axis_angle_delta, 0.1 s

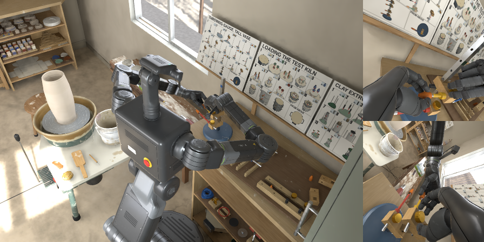R 467 51 191, 42 5 -90, 8 99 9, 25, tips 10 26 124, 24 68 125, 4 64 124, -9 41 58, -21 41 53. L 490 140 162, -23 -90 -36, -97 25 0, 8, tips 15 -35 124, 24 -58 125, 6 -57 126, -10 -43 56, -22 -42 51. Base. Camera -613 -738 1315, 54 51 -67, 69 -72 0

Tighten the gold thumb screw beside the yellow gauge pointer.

right position: 0.2 0.0 0.1; rotation: 0.03 0.01 1.00 15.8; gripper: 2.1; thumb: 0.5 0.5 0.1; index: -0.1 -0.3 0.0; middle: 0.1 0.4 0.1; ring: -0.1 -0.1 0.8; little: 0.1 -0.2 0.7
left position: 0.0 0.0 0.0; gripper: 0.0; thumb: 0.2 -0.9 -0.3; index: -0.1 0.5 -0.2; middle: 0.0 0.4 -0.2; ring: 0.0 0.1 0.0; little: 0.0 0.0 0.0
base: 0.0 0.0 0.0
